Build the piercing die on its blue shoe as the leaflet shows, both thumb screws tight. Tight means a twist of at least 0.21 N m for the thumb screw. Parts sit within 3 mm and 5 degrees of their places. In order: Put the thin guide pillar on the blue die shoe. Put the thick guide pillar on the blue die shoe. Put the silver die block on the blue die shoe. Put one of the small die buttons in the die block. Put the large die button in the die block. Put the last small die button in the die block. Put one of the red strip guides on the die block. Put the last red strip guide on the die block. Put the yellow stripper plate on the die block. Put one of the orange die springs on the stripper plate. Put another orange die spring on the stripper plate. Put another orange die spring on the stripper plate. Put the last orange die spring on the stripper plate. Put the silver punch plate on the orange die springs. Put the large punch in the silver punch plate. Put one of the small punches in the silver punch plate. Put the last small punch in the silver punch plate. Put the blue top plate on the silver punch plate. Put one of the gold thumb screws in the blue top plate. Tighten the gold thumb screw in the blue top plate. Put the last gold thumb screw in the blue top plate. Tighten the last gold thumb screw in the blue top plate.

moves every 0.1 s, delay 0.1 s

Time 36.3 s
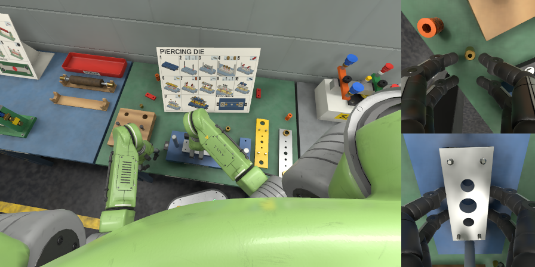C568 R494695317500600500485500401053t518465647i518534647m482534647r482465647e544626259 L440699304500600499562501578026t519521647i518479647m482479646r482521646e447622230 E487567

Rt500498500i500502500m500502500r500498500 L500505500501500500500t500495500r500496500
Rt500495500i500505500m500506500r500495500 L500502499t500495500i500505500m500505500r500496500
R501499499t500494500i500507500m500508500r500492500 Lt500495500i500505500m500505500r500496500
R501491499i500507500m500508500r500492500 Lm500505500r500496500
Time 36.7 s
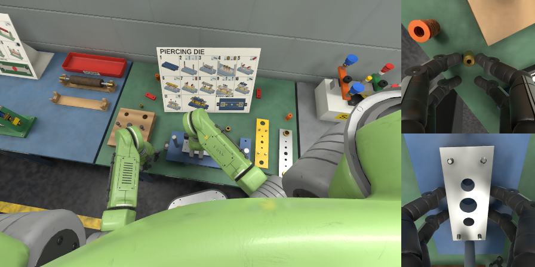C568 R494695317501600500485500401060t518462647i518538646m482538646r482462647e544625259 L440701304500600500562500578014t519515647i518485647m482485647r482516646e447623229 E487567

R501481500t500504500i500497500m500498500r500503500 Lt500499500i500501500m500501500r500499500
R503472503500502500500t500511500i500489500m500488500r500512500 Lt500496498i500506497m500504498r500496498
R506468507500504500500t500512500i500488500 Lt500495498i500508497m500505498r500495498
R510471514500508500500t500511500i500488500m500488500r500512500 Lt500494498i500508497m500505498r500495498
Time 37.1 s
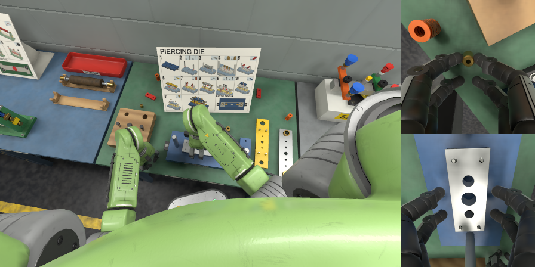C568 R495686318501600500483501401052t518467647i518535647m482535646r482465647e544622258 L440701304500600500562500578012t519514647i518486647m482489646r482512645e447623229 E487567

R515476522500512500500t500505500i500495500m500495500r500505500
R520479530500516500500t500504500i500495500m500495500r500505500
R523479535500519500500
R525480537500520499500t500505498i500493498m500493498r500507498 L501497500
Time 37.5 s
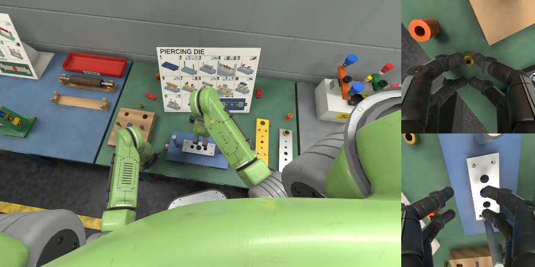C568 R502676329500600500464500407036t518475647i518527647m482527646r482473647e541620263 L440701304500600500562500578011t519513647i518486646m482493644r482509644e447623229 E487567

R526480537500521499500t500501500i500499500m500499500r500501500 L502495499
R526480537500521500500t500499500m500499500 L508492495
R525480537500520500500t500498501i500501501m500501501 L515490490500499500500
R524480536500519499500e496487530 L526486487500498500500e496502485
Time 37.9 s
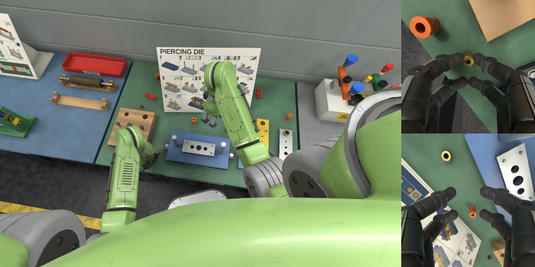C568 R513668345499600500438499422032t518476646i518524646m482524646r482476647e538617275 L442699303500600500562500579011t519513647i518486646m482493644r482509644e447621226 E487567

R524481534501519499500e498485529 L536484485500497500500e492507485
R521484530501517499500 L545483489500496499500e490505494
R517487524501514500500 L549483496500495499500
R513491518501510500500 L550484506499495499500
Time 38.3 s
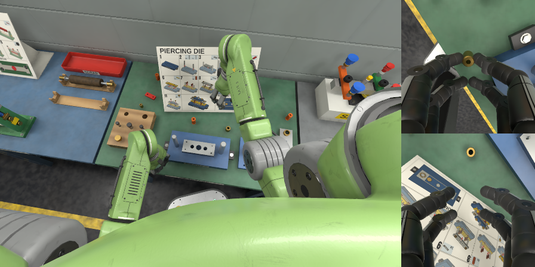C568 R522660359500600500419500441033t518476647i518524647m482525646r482475647e537611286 L458691298499600501558500581011t519513647i518486646m482493644r482509644e443622224 E487567

R509496512501507500500 L549485515499495499500
R504498506 L546487522500495499500
L543490526500495499500
L538496526500496499500
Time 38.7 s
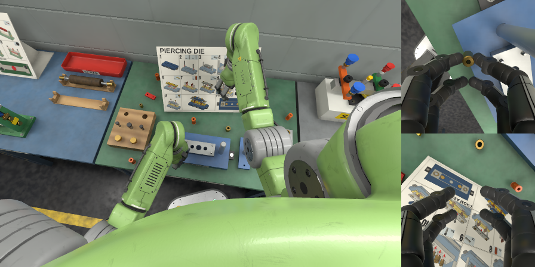C568 R525658364500600500414500448033t518476647i518524647m482525646r482475647e537610289 L478686305499600500552500586011t519513647i518486646m482493644r482509644e447624238 E487567

R500499498 L531501524500497499500
L521503518500498499500
L512504511500498499500
L505502505
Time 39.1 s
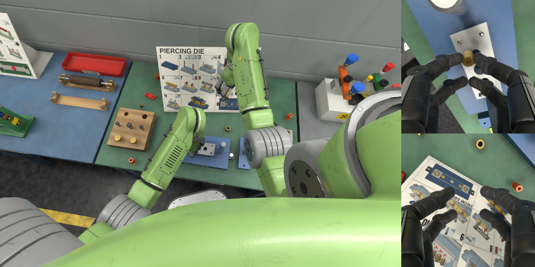C568 R525658364500600500415500448033t518476647i518524647m482525646r482475647e537610288 L490686314499600499548501588011t519513647i518486646m482493644r482509644e452624248 E487567

hold
L500499499
hold
hold
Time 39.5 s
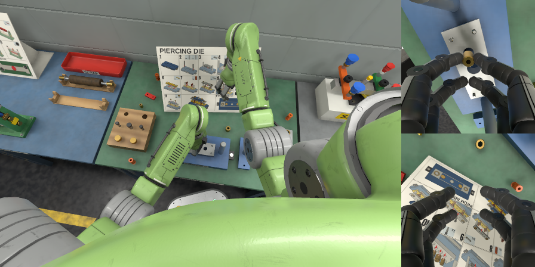C568 R525658364500600500415500448033t518476647i518524647m482525646r482475647e537610289 L491687315500600500547500588011t519513647i518486646m482493644r482509644e453624249 E487567

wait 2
L499500500
hold
L500500499
hold
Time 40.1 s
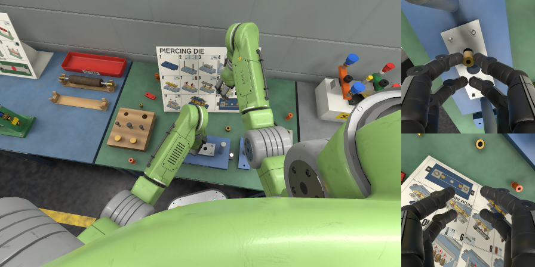C568 R525658364500600500415500448033t518476647i518524647m482525646r482475647e537610289 L491687316500600500548500588011t519513647i518486646m482493644r482509644e453624249 E487567

hold
L499501499501500499500
L498502499502500498500
L498503499501500498500
L499504499
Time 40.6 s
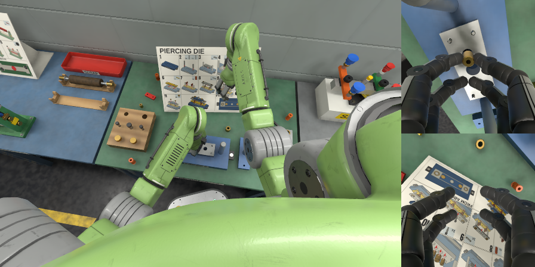C568 R525658364500600500415500448033t518476647i518524647m482525646r482475647e537610289 L491688316502600501548498588011t519513647i518486646m482493644r482509644e452625247 E487567

L500503499
L500503499
L500503499
L499503499
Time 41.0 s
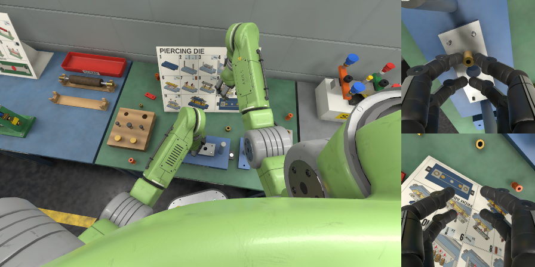C568 R525658364500600500415500448033t518476647i518524647m482525646r482475647e537610289 L491690316502600501548498588011t519513647i518486646m482493644r482509644e452626248 E487567

L499503499
L500503499
hold
hold
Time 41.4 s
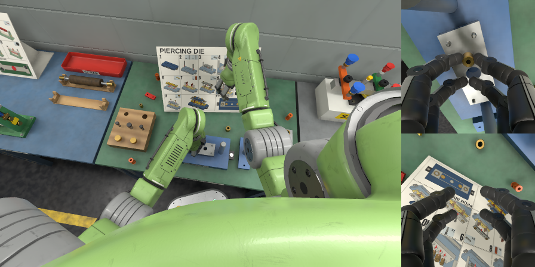C568 R525658364500600500415500448033t518476647i518524647m482525646r482475647e537610289 L491691316502600501547498588011t519513647i518486646m482493644r482509644e452626248 E487567

hold
R501509495500503500500 L500502499
R501519490500506500500 L500503498t500496498i500505499
R502529484500508500500 Lt500499500i500502500
R502536481500511500500 Lt500501500i500499500m500499500r500501500
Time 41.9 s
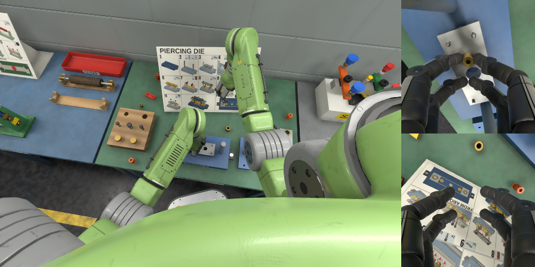C568 R526664361500600500412500453033t518476647i518524647m482525646r482475647e538615285 L491691316502600501547498588011t519513647i518486646m482493644r482509644e452626248 E487567

R503543478500513500500 Lt500502500m500498500r500502500
R503545477500513500500 Lt500502500i500498500m500497500r500503500
R502541479500512500500 Lt500503500i500497500m500497500r500503500
R502535482500510500500 Lt500508501i500493501m500493501r500507501
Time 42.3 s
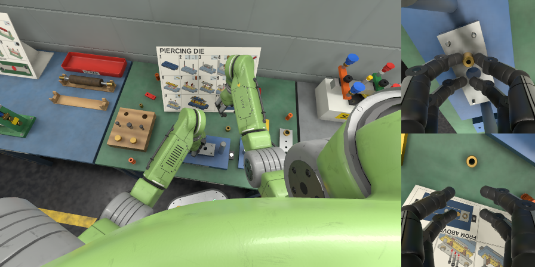C568 R527682352500600500405500470033t518476647i518524647m482525646r482475647e539624276 L491691316502600502547498588013t519514646i518485646m482491644r482511644e452626248 E487567

R501525487501508500500 Lt500509501i500491502m500491502r500507502
R501517490501505500500 L499500499t500509501i500490502m500492502r500507502
R500508495500502500500 L498492499500499500500t500507500i500490501m500494501
L496481500500497500500t500503500i500491502r500503501
